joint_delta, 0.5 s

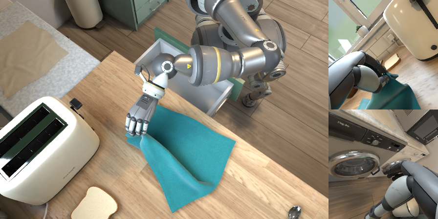R joints 136 17 -77 137 -114 115 -69, 550 22 909, 0 0 -100, 100 0 0, 81, tips 13 -10 103, 18 89 104, 3 89 105, -11 90 102, -24 88 86. L joints -56 68 111 109 44 -62 62, 568 679 994, 26 37 -89, -52 -72 -45, 0, tips 15 -42 100, 18 -54 106, 4 -50 105, -10 -44 103, -23 -45 92. Torso joints 59. Camera 481 965 1696, -1 -43 -90, -99 9 -4

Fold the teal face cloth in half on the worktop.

R498500498501498499501500 L609458385605415473550500t504472479i498529486m500513493r500500500l500500500 T502
